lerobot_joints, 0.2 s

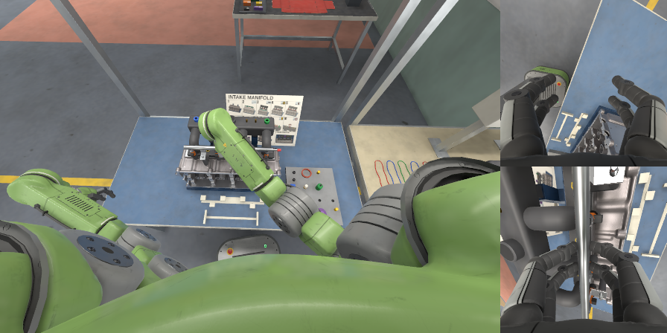R joints -34 -16 76 50 127 120 1, 503 24 304, 30 -6 -95, -94 17 -31, 12, tips 18 -14 146, 18 14 146, -18 14 146, -18 -14 146. L joints 52 -14 59 62 128 138 -93, 335 517 237, 0 -1 -100, 98 18 0, 84, tips 18 50 146, 18 -50 147, -18 -50 147, -18 50 147. Torso joints 821. Base. Camera 95 -7 927, 45 -7 -89, -14 -99 0
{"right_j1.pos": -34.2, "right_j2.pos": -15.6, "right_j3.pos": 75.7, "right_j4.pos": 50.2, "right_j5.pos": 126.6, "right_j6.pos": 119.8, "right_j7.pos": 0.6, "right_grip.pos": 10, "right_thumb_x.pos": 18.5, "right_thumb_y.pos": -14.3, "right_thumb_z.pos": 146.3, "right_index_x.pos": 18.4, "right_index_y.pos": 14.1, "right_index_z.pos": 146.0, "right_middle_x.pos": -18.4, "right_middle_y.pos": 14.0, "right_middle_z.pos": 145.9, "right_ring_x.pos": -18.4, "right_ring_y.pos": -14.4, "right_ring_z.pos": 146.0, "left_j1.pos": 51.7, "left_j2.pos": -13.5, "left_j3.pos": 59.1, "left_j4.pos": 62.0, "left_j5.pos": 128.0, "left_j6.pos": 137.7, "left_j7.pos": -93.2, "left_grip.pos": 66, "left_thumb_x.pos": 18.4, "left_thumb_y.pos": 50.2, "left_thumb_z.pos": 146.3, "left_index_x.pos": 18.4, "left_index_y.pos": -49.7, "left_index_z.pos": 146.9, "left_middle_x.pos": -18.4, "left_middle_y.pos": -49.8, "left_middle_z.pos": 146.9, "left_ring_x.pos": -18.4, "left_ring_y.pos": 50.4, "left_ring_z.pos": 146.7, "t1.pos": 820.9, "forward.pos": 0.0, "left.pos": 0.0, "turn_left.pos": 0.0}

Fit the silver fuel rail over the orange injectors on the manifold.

{"right_j1.pos": -34.2, "right_j2.pos": -15.5, "right_j3.pos": 75.3, "right_j4.pos": 50.1, "right_j5.pos": 126.8, "right_j6.pos": 119.5, "right_j7.pos": 0.7, "right_grip.pos": 10, "right_thumb_x.pos": 18.4, "right_thumb_y.pos": -15.4, "right_thumb_z.pos": 146.3, "right_index_x.pos": 18.4, "right_index_y.pos": 15.1, "right_index_z.pos": 146.0, "right_middle_x.pos": -18.4, "right_middle_y.pos": 15.0, "right_middle_z.pos": 145.8, "right_ring_x.pos": -18.4, "right_ring_y.pos": -15.0, "right_ring_z.pos": 146.6, "left_j1.pos": 51.7, "left_j2.pos": -13.4, "left_j3.pos": 59.1, "left_j4.pos": 61.9, "left_j5.pos": 128.0, "left_j6.pos": 137.7, "left_j7.pos": -93.2, "left_grip.pos": 67, "left_thumb_x.pos": 18.4, "left_thumb_y.pos": 50.0, "left_thumb_z.pos": 146.3, "left_index_x.pos": 18.4, "left_index_y.pos": -50.0, "left_index_z.pos": 146.9, "left_middle_x.pos": -18.4, "left_middle_y.pos": -50.1, "left_middle_z.pos": 146.9, "left_ring_x.pos": -18.4, "left_ring_y.pos": 50.5, "left_ring_z.pos": 146.7, "t1.pos": 820.7, "forward.pos": 0.0, "left.pos": -0.1, "turn_left.pos": 0.0}
